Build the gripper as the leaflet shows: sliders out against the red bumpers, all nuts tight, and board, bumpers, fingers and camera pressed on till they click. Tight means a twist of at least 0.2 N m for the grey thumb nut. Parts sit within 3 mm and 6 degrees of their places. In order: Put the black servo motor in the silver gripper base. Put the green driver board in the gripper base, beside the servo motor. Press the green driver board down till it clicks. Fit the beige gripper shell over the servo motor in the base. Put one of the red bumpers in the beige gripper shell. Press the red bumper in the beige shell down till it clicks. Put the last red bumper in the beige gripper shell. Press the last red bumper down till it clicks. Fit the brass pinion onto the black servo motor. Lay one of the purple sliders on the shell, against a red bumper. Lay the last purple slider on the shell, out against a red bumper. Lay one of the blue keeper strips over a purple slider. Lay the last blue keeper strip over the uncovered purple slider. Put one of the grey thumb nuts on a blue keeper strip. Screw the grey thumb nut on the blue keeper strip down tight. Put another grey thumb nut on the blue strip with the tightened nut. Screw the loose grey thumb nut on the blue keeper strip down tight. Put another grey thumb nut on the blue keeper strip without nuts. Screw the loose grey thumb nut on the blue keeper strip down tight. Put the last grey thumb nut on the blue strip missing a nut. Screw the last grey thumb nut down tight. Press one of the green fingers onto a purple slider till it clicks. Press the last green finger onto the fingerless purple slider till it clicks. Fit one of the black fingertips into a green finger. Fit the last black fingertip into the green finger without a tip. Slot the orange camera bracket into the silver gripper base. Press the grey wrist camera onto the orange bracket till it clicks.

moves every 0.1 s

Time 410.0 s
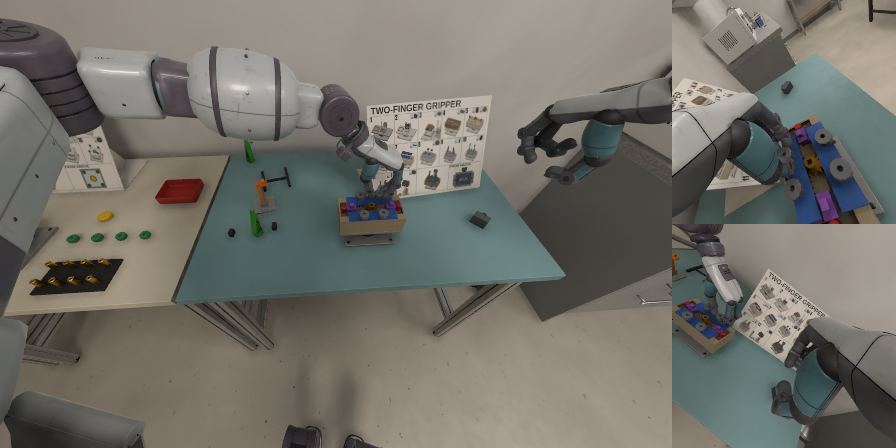C551 R595565338500600500473500596014t524534633i526582635m509554593e670532222 L530607368502600501400502490016t523461653i533424654m508424654e397529335 E511551

L501500501499532499500m500509497
L501500501499537500500t498482494
L501500501499543500500e533525512
L502500501499548501500t498483494
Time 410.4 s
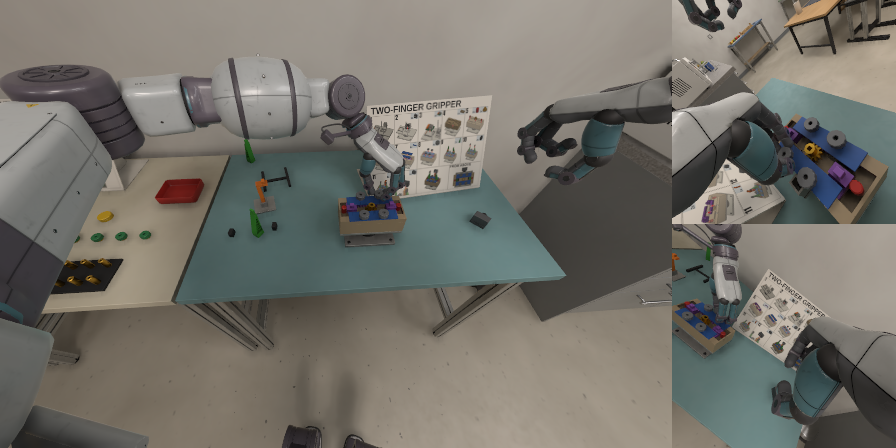C551 R595565338501600500473500596014t524534633i526582635m509554593e670532222 L530607368503600500408503540016t522461653i534424654m509424655e405541338 E511551

L502500501500553501500e555512516
L502500501500557501500t498484495m500509496
L503500501500559501500e569500514
L503500500500560502500
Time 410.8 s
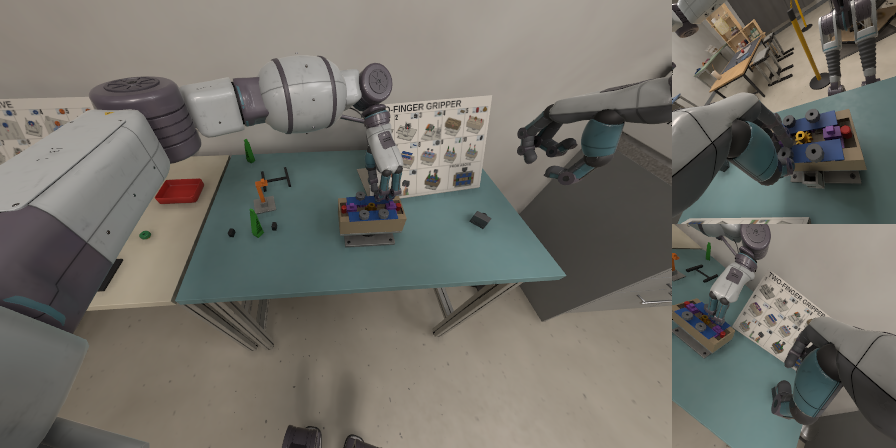C551 R595565337501600500473500596014t524534633i526582635m509554593e670532221 L530607368504600498462503592016t522461653i534424654m509424655e426545343 E511551

L503500500500560502500e565489507
L503501500500553502500e555477504
L502500500500532503500
L502499499501512502500
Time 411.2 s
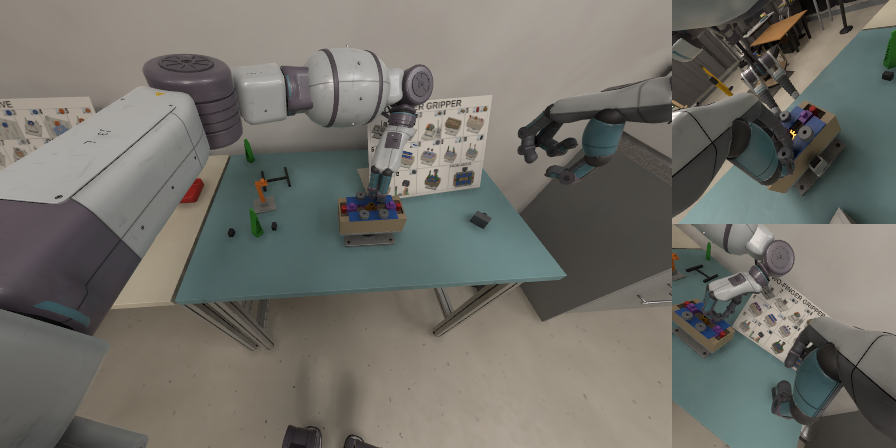C551 R595565337500600500473500596014t524534633i526582635m509554593e669532222 L530607368502600497529502596017t522461653i534424654m509423655e445539345 E511551

hold
L501500499
Lt499485496i499507498
Lt500493498i499503499m500504499
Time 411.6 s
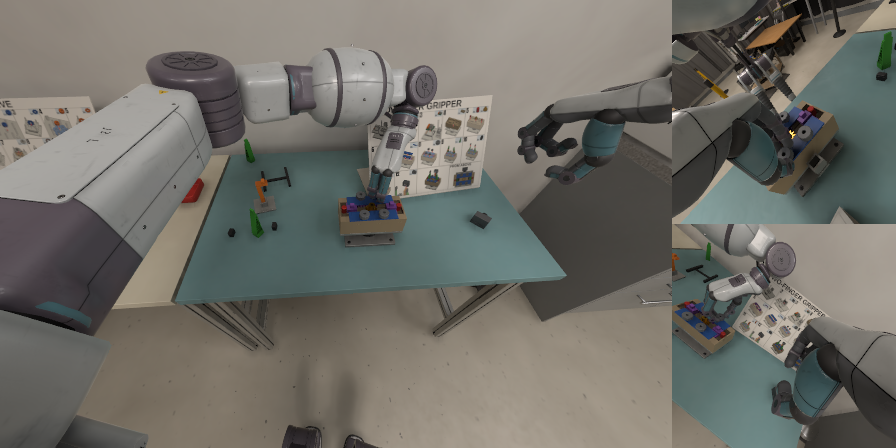C551 R595565337500600500473500596014t524534633i526582635m509554593e670532221 L530607368501600498530502595017t522461653i534424654m509424655e447538345 E511551

Lt501500500i500499500m500499500
Lt500501500
L501500500500498500500i500499500m500499500
L500500500500483500500t499500500i500499500m500499500e488500500
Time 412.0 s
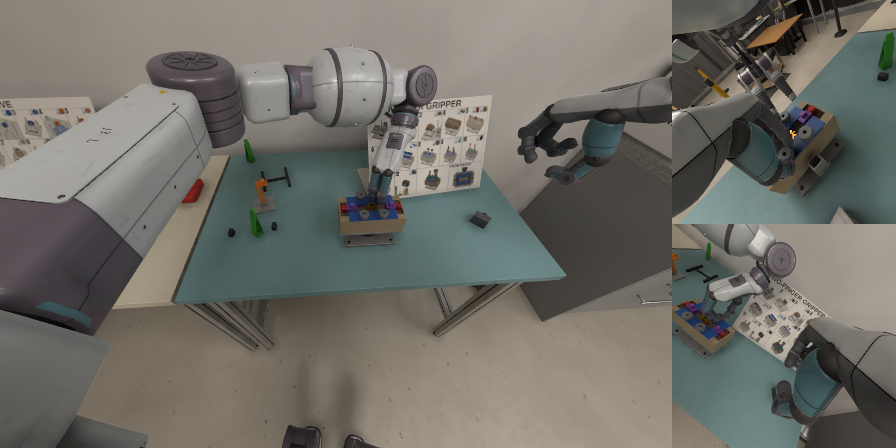C551 R595565337500600500473500596014t524534633i526582635m509554593e670532221 L531607368501600498528502596021t523463653i534422655m509422655e446538345 E511551

L500500500500462500500t499501500i500498500m500498500
L499499500500447500500t499503500i500497500m500497500e451504497
L498499500499442499500e440502494
L497497500499441498500
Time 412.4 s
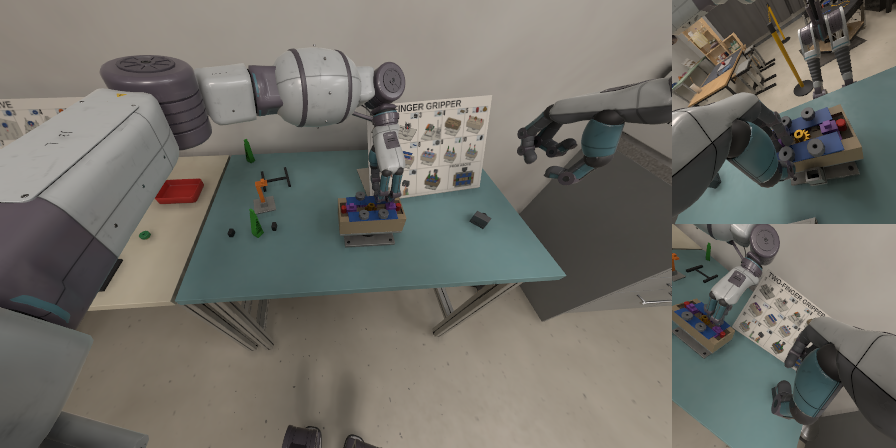C551 R595565337500600500473500596014t524534633i526582635m509554593e670532221 L531607368500600498458502591026t521466653i534419655m509419655e431539344 E511551

L498497499500440498500m500499500e432495487
L499498499500443498500i499500500e438488485
L499497499500448497500
L499499499500453497500e458477485
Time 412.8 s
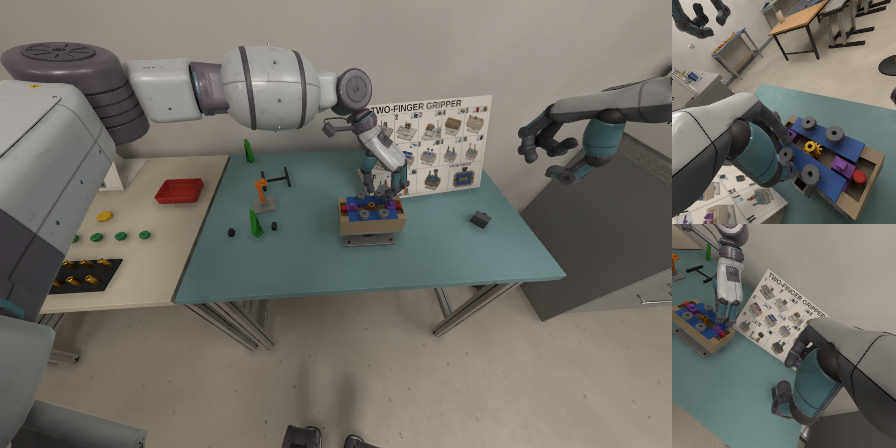C551 R595565337500600501473500596014t524534633i526582635m509554593e670532221 L530606368501600499407501536027t521466653i534419655m509418655e408534339 E511551

L499499499500460498500
L500499500500467498500
L500500500501470498500i500499500e491464492
L500500500501471499500
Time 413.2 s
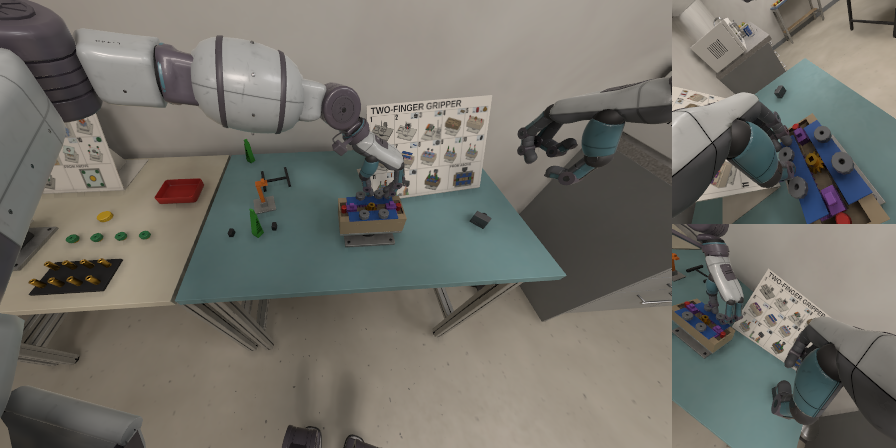C551 R595565337500600500473500596014t524534633i526582635m509554593e670532221 L530606368502600500401502490027t521466653i534419655m509418655e400522335 E511551

L500498499501472499500
L500500498500474500500e504472496
L500499499500475500500
L500500500501475500500
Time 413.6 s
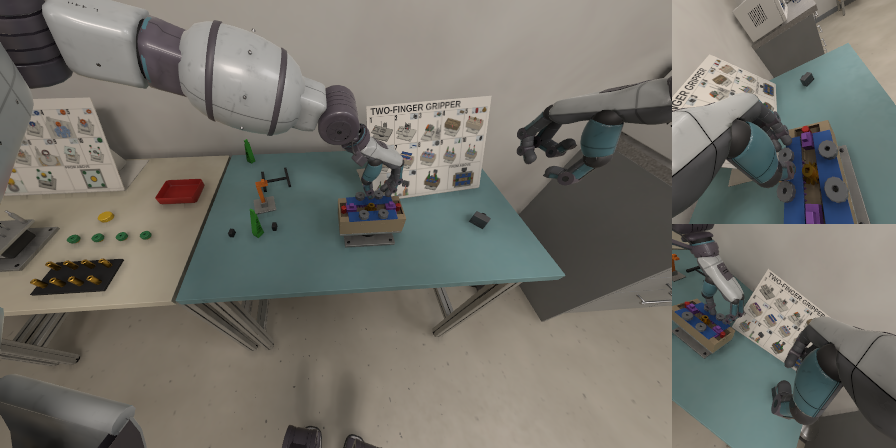C551 R595565338500600500473500596014t524534633i526582635m509554593e669532222 L530607368502600500410502455027t521466653i534418655m509418655e402510333 E511551

L500500500501473500500
L500500499501469500500
L500499500501466500500
L501499500501463500500e517507508
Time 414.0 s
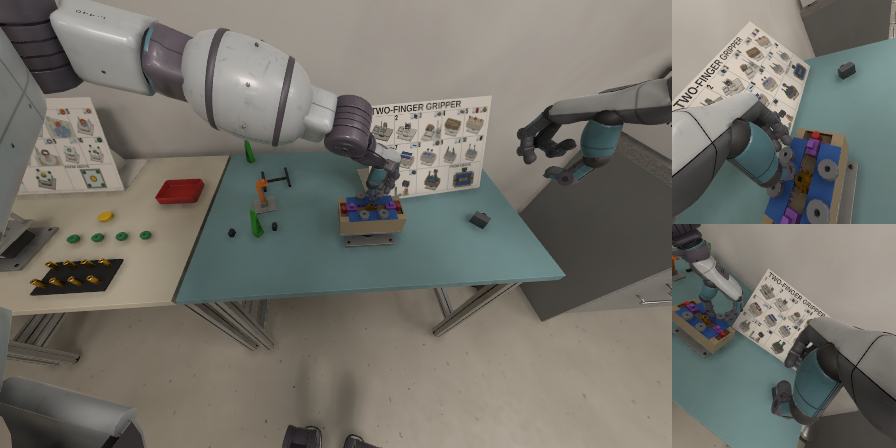C551 R595565338500600500473500596014t524534633i526582635m509554593e670532222 L530607368502600500438501422027t521466653i534418655m509418655e403512334 E511551

L501500500501457500500
L502500499501450501500e544500514
L502501500501445501500e558499515
L503501500501442502500
